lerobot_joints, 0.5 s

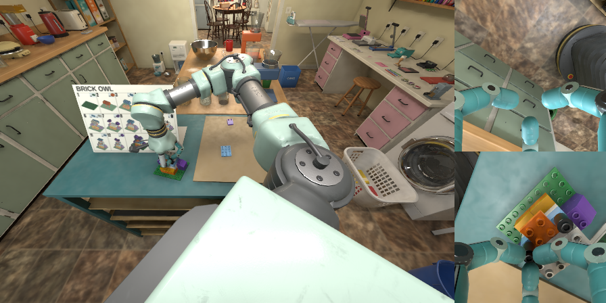R joints 93 46 -103 110 -120 94 -91, 468 -223 944, 1 1 -100, 60 -80 -1, 10, tips 0 -14 132, 10 6 132, -11 6 132. L joints 124 79 -108 117 -122 126 -84, 360 426 1093, -1 0 -100, 21 -98 0, 27, tips 0 22 133, 18 -11 133, -18 -10 133. Torso joints 403. Base. Head -54 50. Camera 70 -61 1433, 38 -52 -77, -81 -59 0
{"right_j1.pos": 92.8, "right_j2.pos": 45.9, "right_j3.pos": -102.7, "right_j4.pos": 109.9, "right_j5.pos": -120.1, "right_j6.pos": 93.6, "right_j7.pos": -90.7, "right_grip.pos": 7, "right_thumb_x.pos": 0.0, "right_thumb_y.pos": -14.1, "right_thumb_z.pos": 132.4, "right_index_x.pos": 10.4, "right_index_y.pos": 5.9, "right_index_z.pos": 132.3, "right_middle_x.pos": -10.9, "right_middle_y.pos": 6.5, "right_middle_z.pos": 132.1, "left_j1.pos": 124.0, "left_j2.pos": 79.2, "left_j3.pos": -108.2, "left_j4.pos": 117.3, "left_j5.pos": -121.7, "left_j6.pos": 125.7, "left_j7.pos": -83.9, "left_grip.pos": 19, "left_thumb_x.pos": 0.0, "left_thumb_y.pos": 21.7, "left_thumb_z.pos": 132.8, "left_index_x.pos": 18.5, "left_index_y.pos": -10.8, "left_index_z.pos": 132.7, "left_middle_x.pos": -18.1, "left_middle_y.pos": -10.5, "left_middle_z.pos": 132.5, "t1.pos": 402.8, "forward.pos": 0.0, "left.pos": 0.0, "turn_left.pos": 0.0, "pan.pos": -53.9, "tilt.pos": 50.0}

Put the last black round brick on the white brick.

{"right_j1.pos": 92.3, "right_j2.pos": 45.8, "right_j3.pos": -102.8, "right_j4.pos": 109.6, "right_j5.pos": -120.3, "right_j6.pos": 93.2, "right_j7.pos": -90.7, "right_grip.pos": 0, "right_thumb_x.pos": 0.0, "right_thumb_y.pos": -11.4, "right_thumb_z.pos": 130.5, "right_index_x.pos": 4.9, "right_index_y.pos": 3.4, "right_index_z.pos": 128.4, "right_middle_x.pos": -6.4, "right_middle_y.pos": 4.2, "right_middle_z.pos": 129.0, "left_j1.pos": 123.9, "left_j2.pos": 79.1, "left_j3.pos": -108.2, "left_j4.pos": 117.1, "left_j5.pos": -121.7, "left_j6.pos": 125.6, "left_j7.pos": -83.9, "left_grip.pos": 19, "left_thumb_x.pos": 0.0, "left_thumb_y.pos": 21.7, "left_thumb_z.pos": 132.8, "left_index_x.pos": 18.3, "left_index_y.pos": -10.3, "left_index_z.pos": 132.6, "left_middle_x.pos": -18.2, "left_middle_y.pos": -10.5, "left_middle_z.pos": 132.5, "t1.pos": 402.7, "forward.pos": 0.0, "left.pos": 0.0, "turn_left.pos": 0.0, "pan.pos": -53.9, "tilt.pos": 50.0}
